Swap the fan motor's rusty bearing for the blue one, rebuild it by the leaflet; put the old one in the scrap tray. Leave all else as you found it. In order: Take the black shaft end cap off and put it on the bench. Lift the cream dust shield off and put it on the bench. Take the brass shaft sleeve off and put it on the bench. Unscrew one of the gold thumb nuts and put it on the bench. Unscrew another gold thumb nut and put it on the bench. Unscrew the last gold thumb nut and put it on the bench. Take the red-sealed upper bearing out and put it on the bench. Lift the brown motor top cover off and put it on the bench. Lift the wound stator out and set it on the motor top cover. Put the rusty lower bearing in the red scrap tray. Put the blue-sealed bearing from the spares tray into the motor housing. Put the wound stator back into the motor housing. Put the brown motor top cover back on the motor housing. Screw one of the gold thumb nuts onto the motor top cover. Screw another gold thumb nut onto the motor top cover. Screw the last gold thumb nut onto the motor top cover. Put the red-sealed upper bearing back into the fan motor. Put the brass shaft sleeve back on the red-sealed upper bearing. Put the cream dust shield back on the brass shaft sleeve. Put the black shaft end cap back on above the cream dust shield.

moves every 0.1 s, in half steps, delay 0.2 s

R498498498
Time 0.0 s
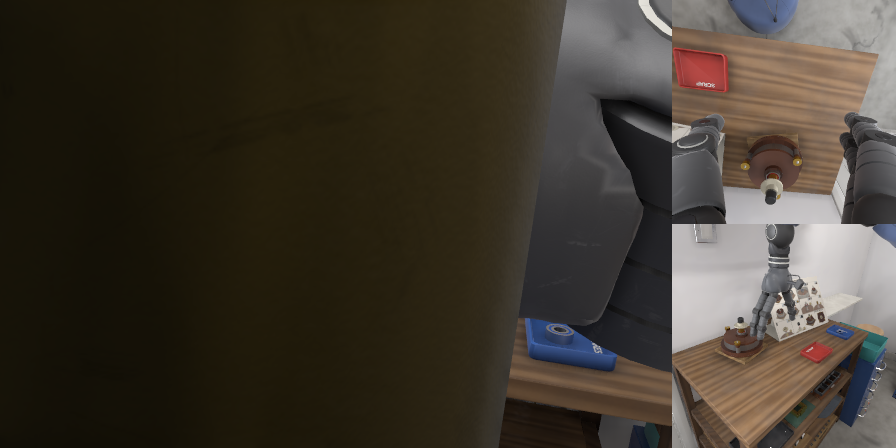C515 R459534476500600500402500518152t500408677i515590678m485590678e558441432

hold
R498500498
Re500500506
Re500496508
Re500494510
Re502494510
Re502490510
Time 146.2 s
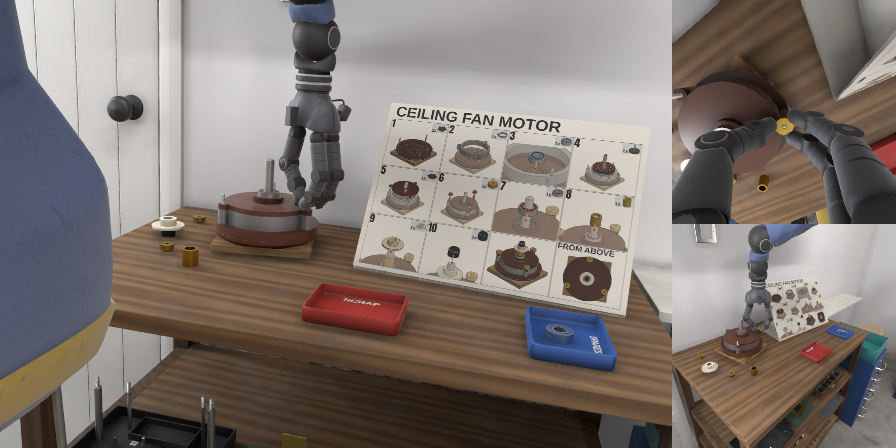C515 R491562517500600500572500431011t500479676i515514678m485513677e540419435

R499496498500398500500t500507498i500494498m500495498
R497496499500398500500t500501500i500498500m500499500
R497496499501412502500t500499500i500501500m500501500
R497498499501484502500t500498500i500502500m500502500e505510501
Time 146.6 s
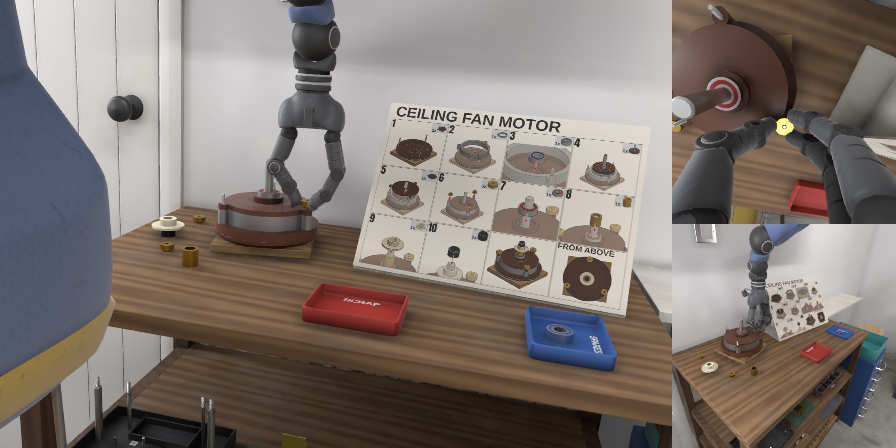C515 R491562517501600499599500513012t500479676i515514678m485513678e531409436

R499498498500560500500t500497500i500503500m500503500
R499498498500594500500t500495500i500507500m500507500
R497498499500602500500t500495500i500509500m500510500
R496498498500602500500m500508500
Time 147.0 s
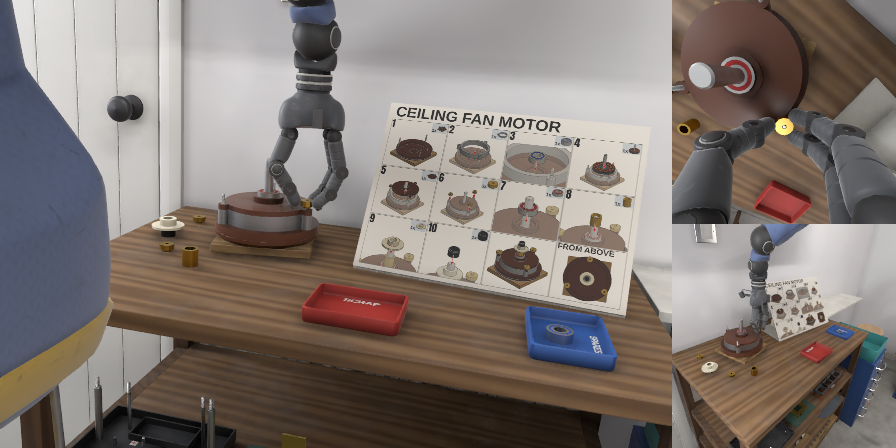C515 R491562517500600500598500517017t500477677i515516678m485516678e533411435

R496498498499602498500t500501500i500504500m500504500
R497496499499602498500e524540505
R497498499500600500500
R497498499502598499500
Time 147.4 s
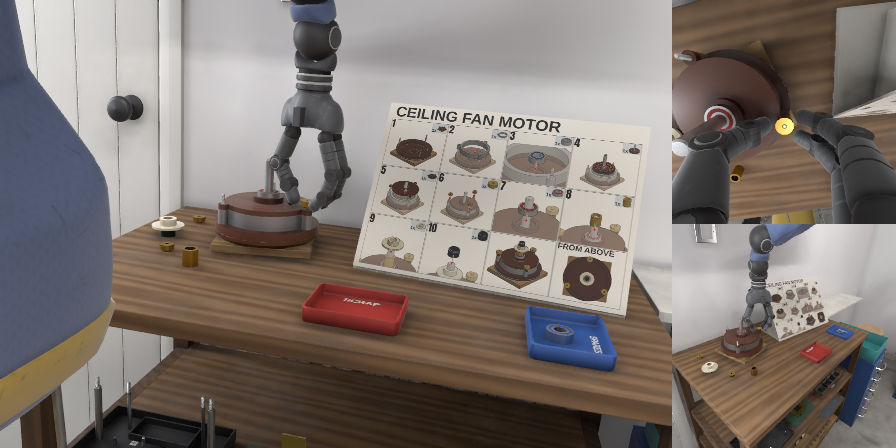C515 R491562517500600500582500443030t500472677i515524678m485525678e541420435

R498500497500598500500e518540503
R496496498500598500500
R497496499500598500500
R497498499499596498500
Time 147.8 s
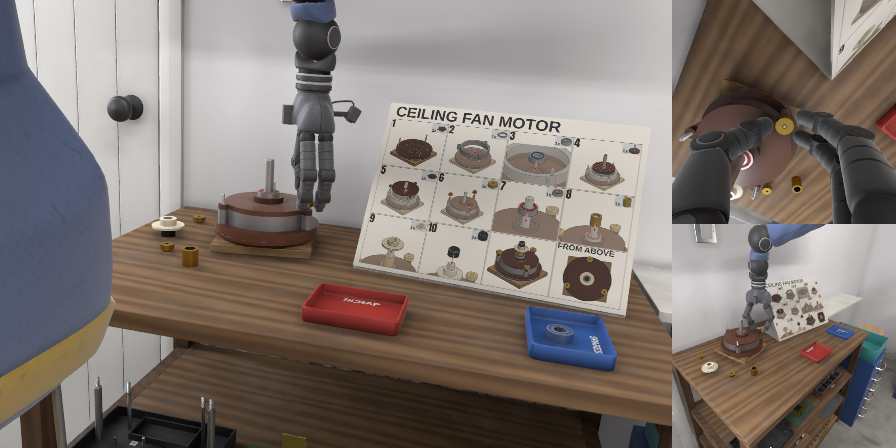C515 R491562517499600500520500402028t500474676i515524678m485525678e547427435

R499500498499598498500e510536506
R497498499500598500500
R497496499500596500500
R499498498500598500500e509536504
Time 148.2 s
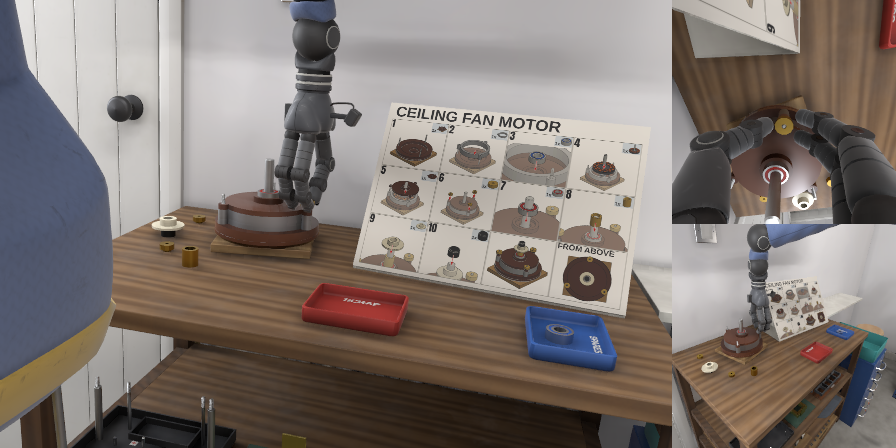C515 R491562517500600500447500415028t500474676i515524678m485525678e551435435

R498498497500598500500
R496496498500598500500
R496498498500596500500e505532504
R497498499499598498500
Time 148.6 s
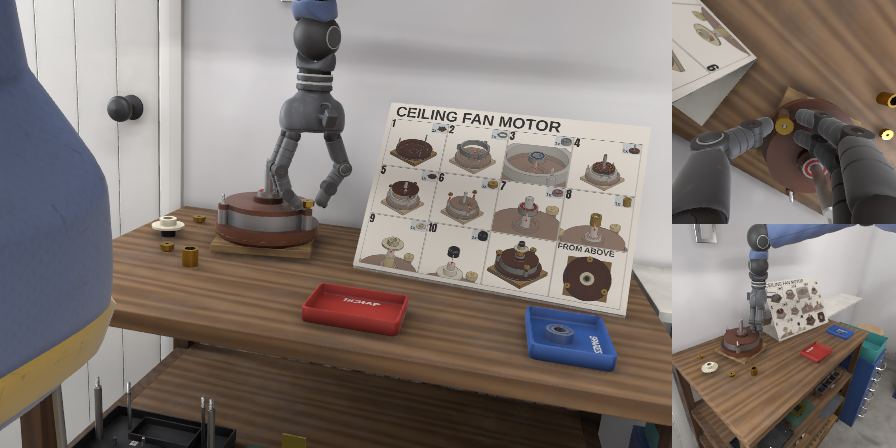C515 R491562517500600501403500474028t500474676i515524678m485525678e554442435

R497498499500598500500
R497498499500596500500e507528500
R499498498500594500500
R497496499500594500500t500502500i500497500m500498500
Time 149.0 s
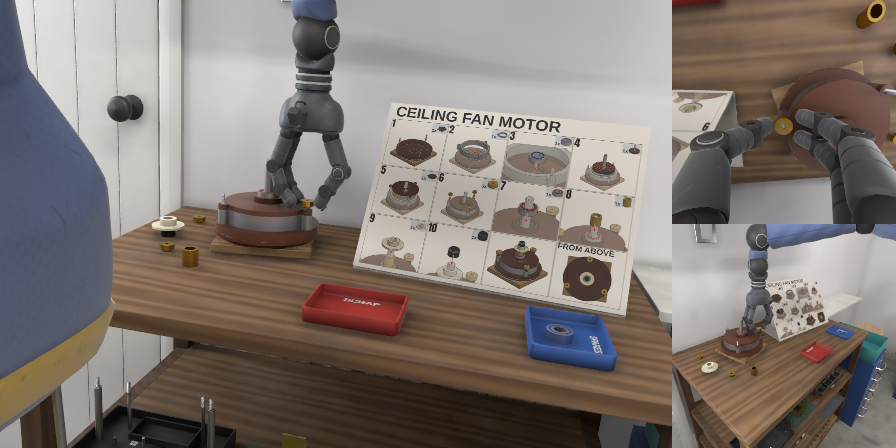C515 R491562517500600500417500555028t500474676i515524678m485525678e556450435

R499498498500594500500t500505500i500495500m500495500e502528503
R498498497500594500500i500495500
R496498498500594500500t500505500i500495500m500495500
R497498499500594500500t500499500i500495500m500495500e501522502
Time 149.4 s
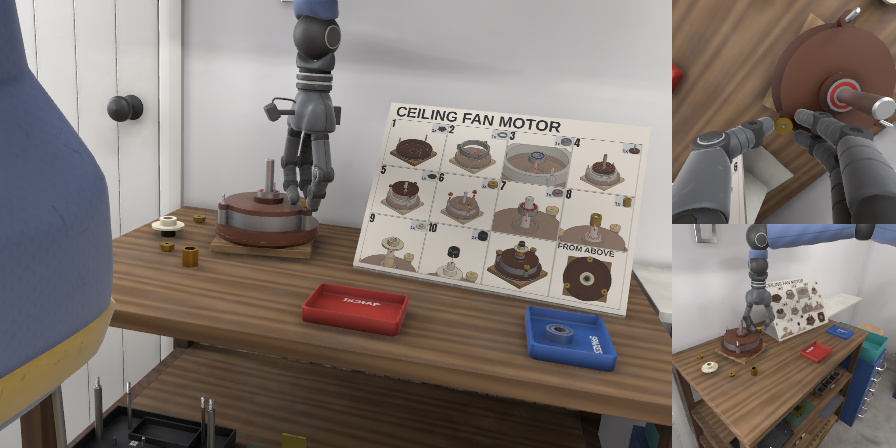C515 R491562517500600500465500594024t500476676i515522678m485523678e557454435

R496498500500586500500t500499500i500495500m500495500
R496496500500554500500i500495500m500495500
Ri500495500m500495500
Ri500494500m500495500
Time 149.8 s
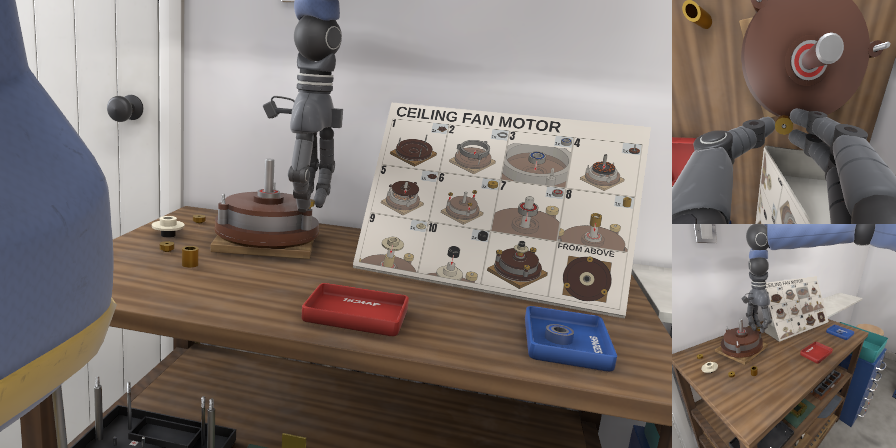C515 R491562517500600500538500592017t500477677i515516678m485516678e558459435

Rt500502500i500499500m500499500
R496498498501494497500t500506498i500497498m500497498e495492503
R496498498501464497500t500511496i500494496m500494497e487464505
R496496498500430500500t500513495i500491496m500491496e489456502
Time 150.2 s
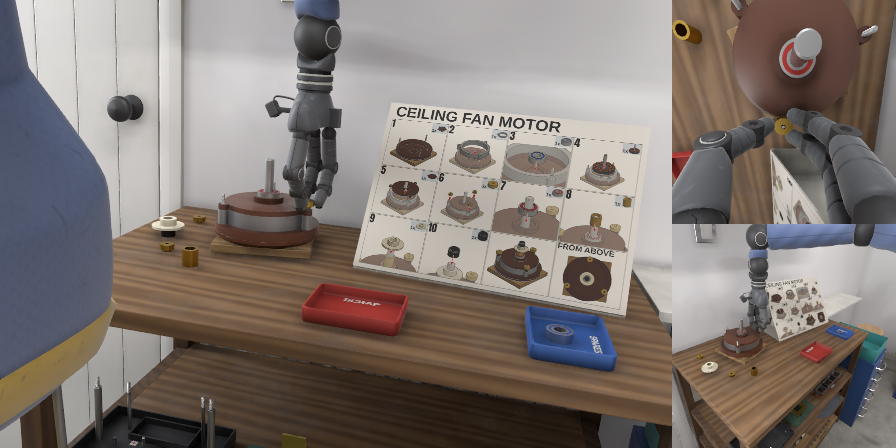C515 R491562517500600500541500591015t500476677i515513679m485514679e558459435

R497494499500412500500t500510496m500492497
R499494498500406500500t500510496m500491496
R499494498500402500500e490478503
R497494499500402500500m500492497
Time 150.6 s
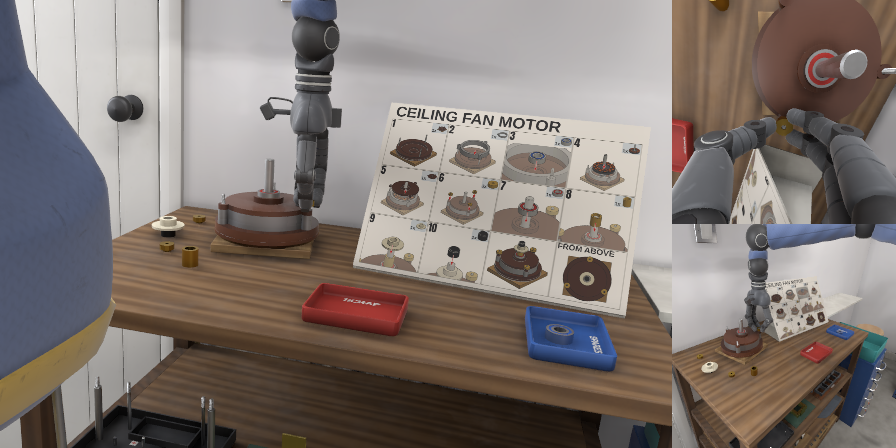C515 R491562517501600500488500599012t500479676i515513678m485513678e556450435

R497494499500402500500t500511496e491472501
R497494499500404500500
R497496499500402500500
R497496499500402500500e486474504
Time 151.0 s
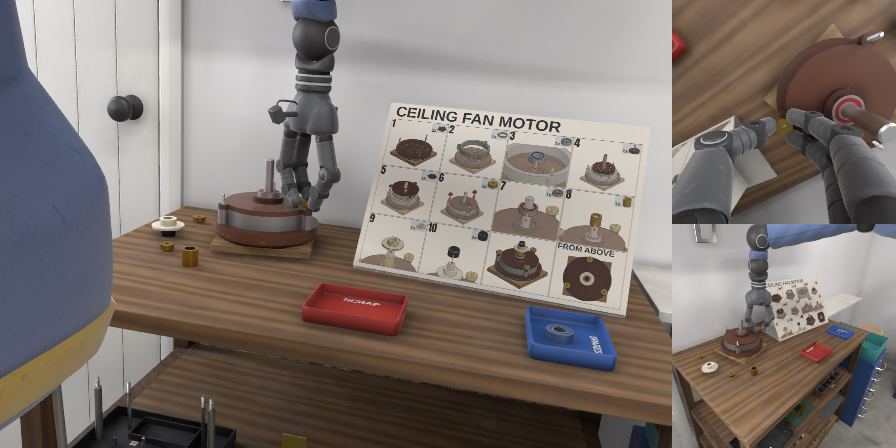C515 R491562517500600500430500572012t500479676i515513678m485513677e555445435

R497494499500402500500
R497494499500404500500
R499496498500410500500
R499496498502416499500
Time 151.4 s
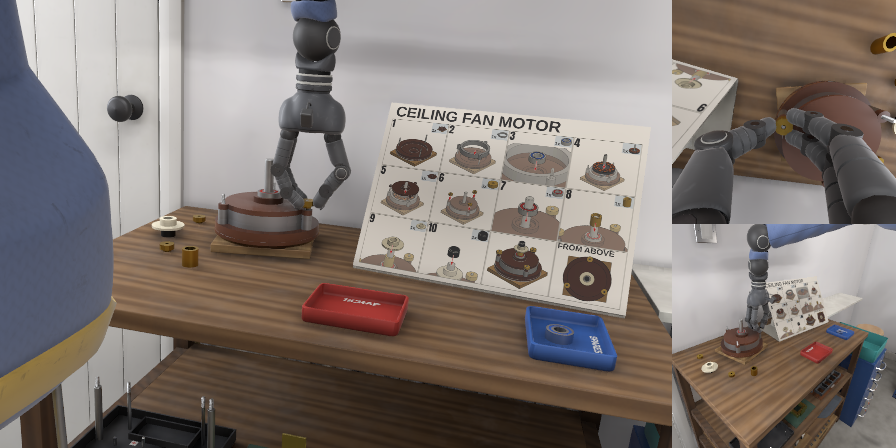C515 R491562517500600500400500504012t500479676i515513678m485513677e552439435

R497494499502414499500
R497496499500408500500
R497496499500402500500
R497496499502402499500
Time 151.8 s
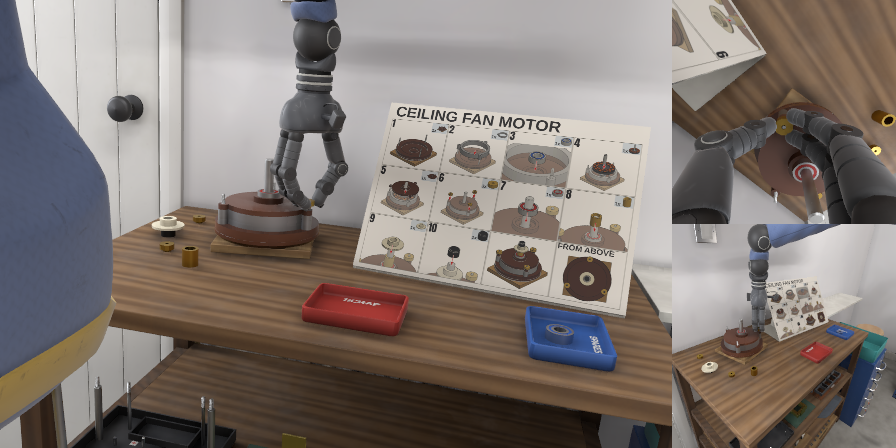C515 R491562517500600500419500441011t500479676i515513678m485513678e550434435

R496496498502402499500e476466503
R496496498500402500500
R497496499500402500500
R497496499500402500500
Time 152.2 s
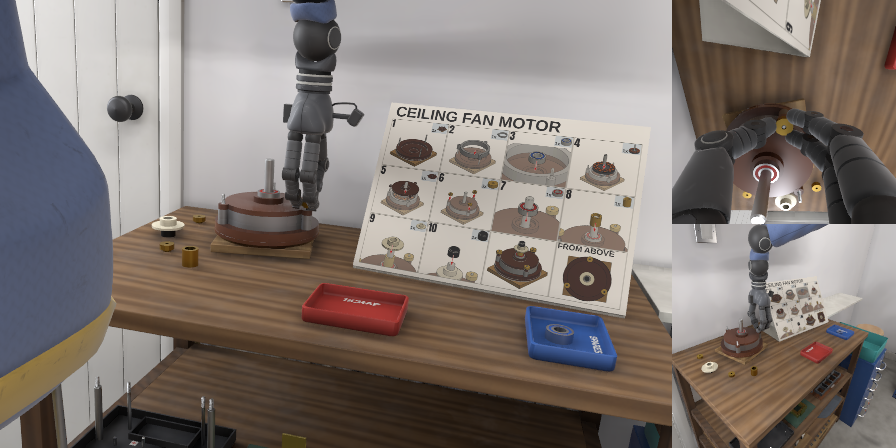C515 R491562517500600500491500400011t500479676i515513678m485513678e545425435

R497496499502400499500e468468505
R496498498500398500500
R496496498500398500500
R497496499500398500500e465468504
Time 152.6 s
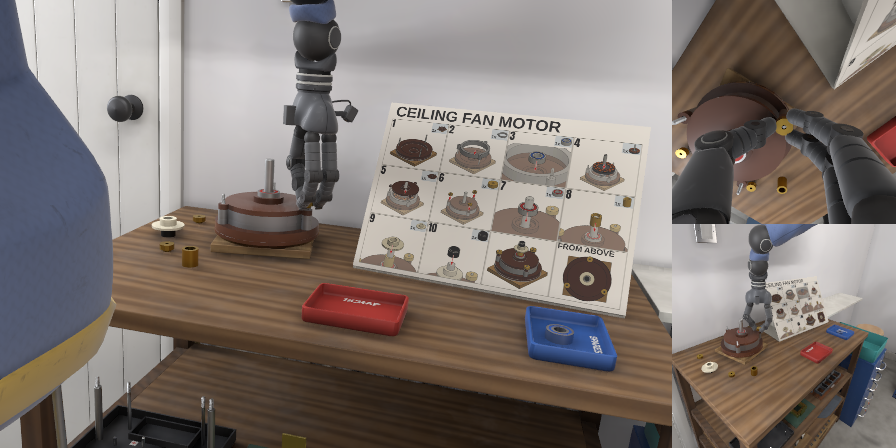C515 R491562517500600500563500422011t500479676i515513678m485513678e539417435

R499496498500398500500
R496496498500398500500
R496496498500400500500
R499496498500402500500
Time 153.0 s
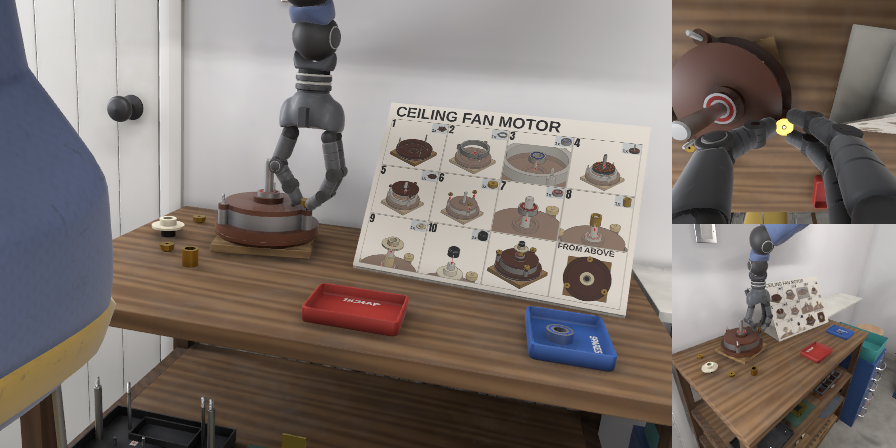C515 R491562517500600499598500479011t500479676i515513678m485513678e532411436

R499496498500432500500
R497496499500474500500
R499496498
hold
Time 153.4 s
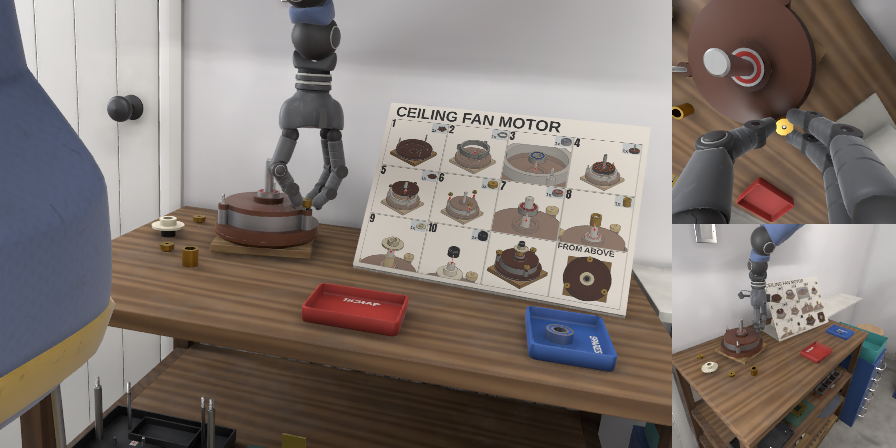C515 R491562517501600499588500547011t500479676i515513678m485513678e525404436

hold
R497494499
R497490499e512510500
R497488499e521514499
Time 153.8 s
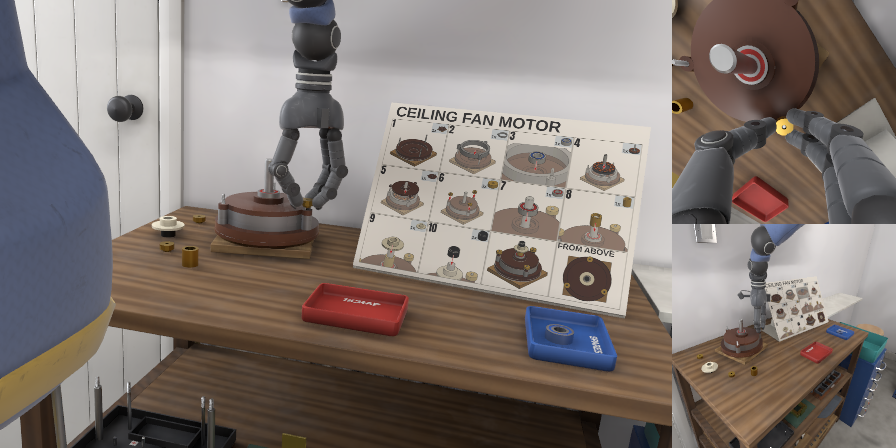C515 R491562517500600499588500547011t500479676i515513678m485513678e525404436

R499488498e521514499
R499488498e516514500
R496488498e516516500
R496486498500500500500e516514500
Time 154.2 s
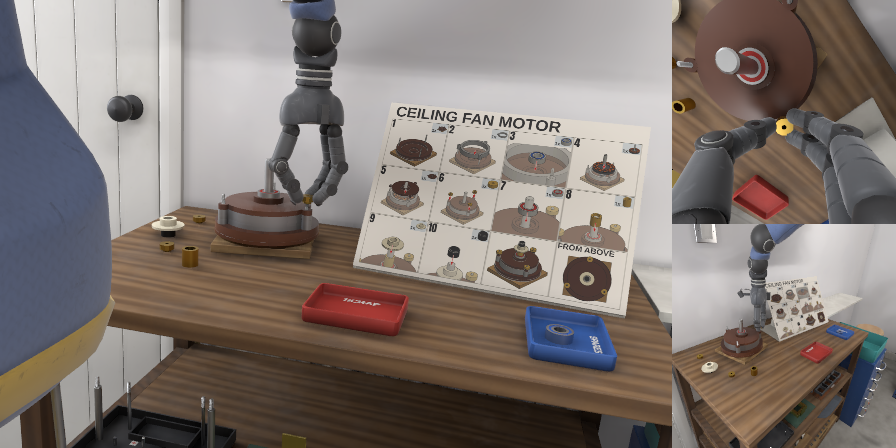C515 R491560517500600500589500546011t500479676i515513678m485513678e529406435

R497486499e514514501
Re508512502
hold
hold
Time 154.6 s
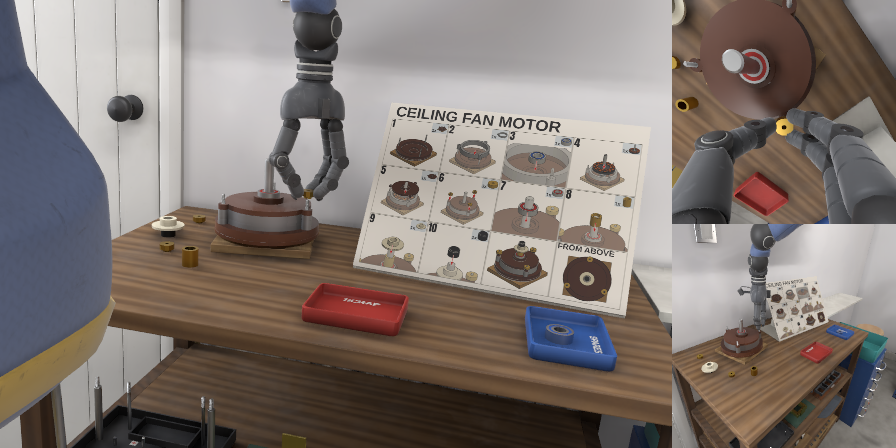C515 R491557517500600500589500546011t500479676i515513678m485513678e532407434

R502480487e521508492
R508466474e548512479
R520474448e580528466
R530494426e600548461
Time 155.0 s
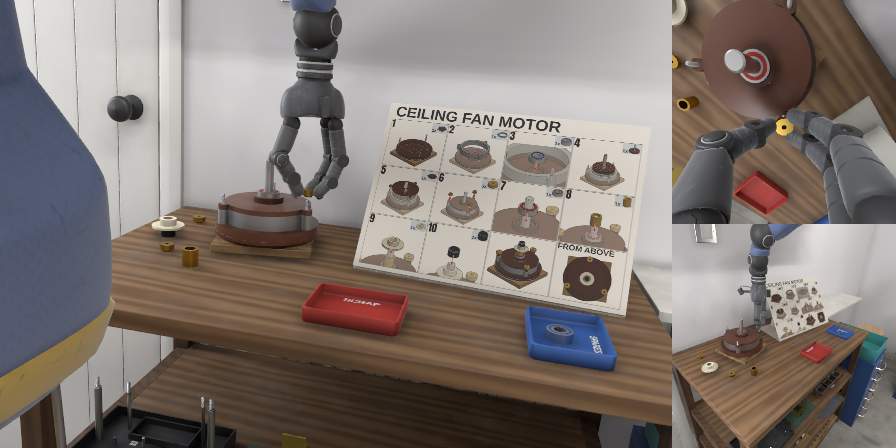C515 R491556516500600500589500547011t500479676i515513678m485513678e534407433

R532514425e585544463
R529530431e561536470
R525548436e563556477
R525562436e562566479
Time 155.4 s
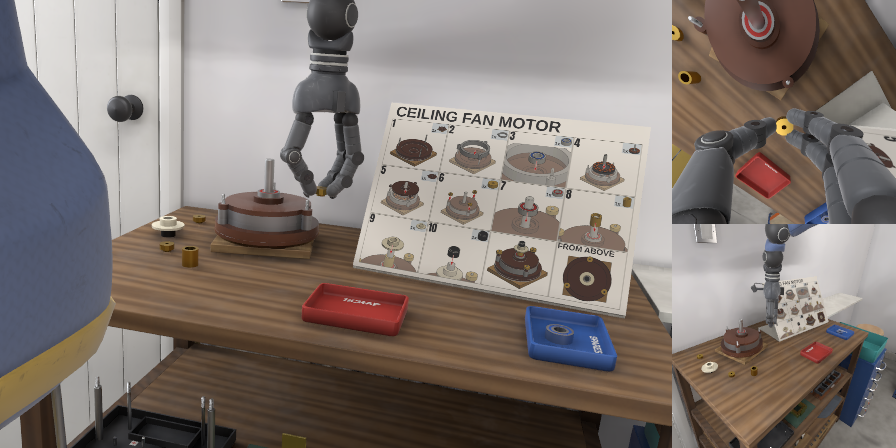C515 R498556501500600500589500546011t500479676i515513678m485513678e556415422

R524574439
R521574446
R511566461
R505556476
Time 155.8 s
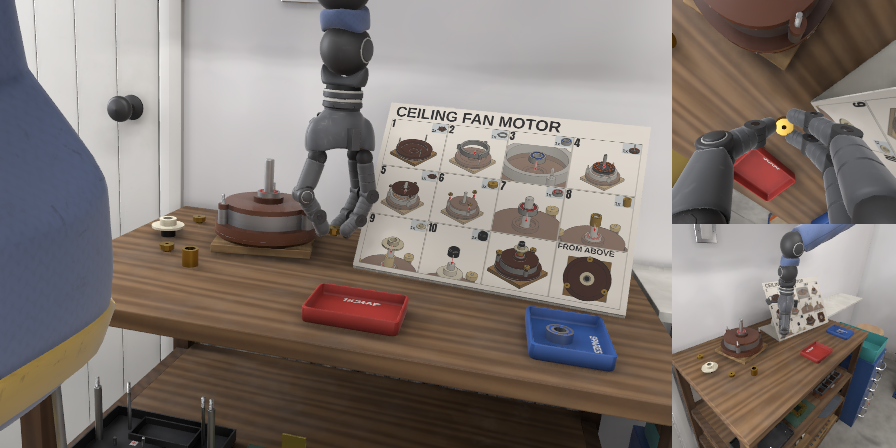C515 R504570488500600500589500547011t500479676i515513678m485513678e567427418

R499538491
R499522498e509534504
R497506499e511522498
Re506512499
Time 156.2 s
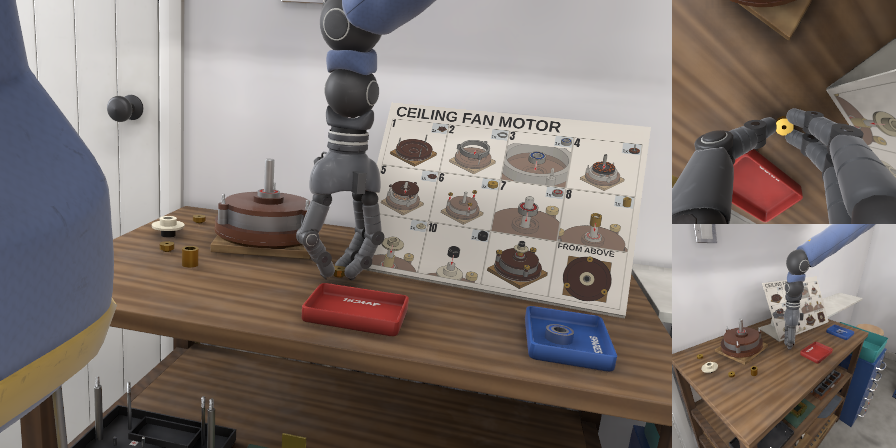C515 R506581483500600500589500547011t500479676i515513678m485513678e568433419

hold
hold
Rt500507497i500493497m500494497
Rt500502499i500498499m500498499
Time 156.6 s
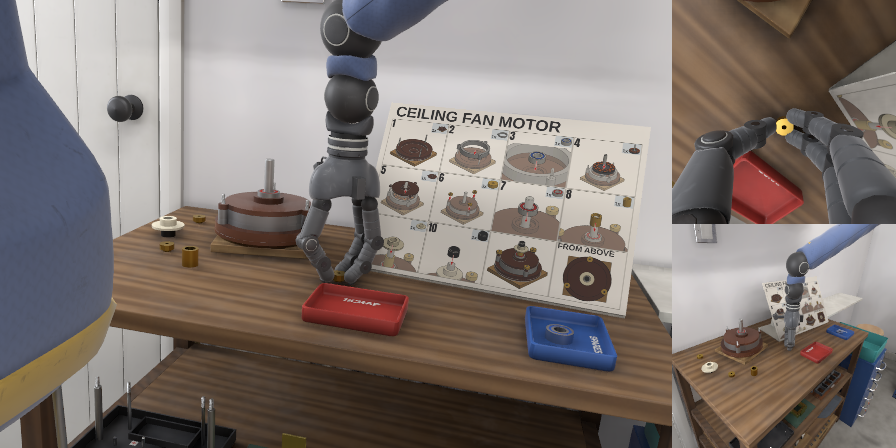C515 R506582483500600500589500546011t500479676i515513678m485513678e570436419

Rt500499500i500501500m500501500
Rt500498500i500502500m500502500
Rt500497500i500503500m500503500
Rt500496500i500504500m500504500
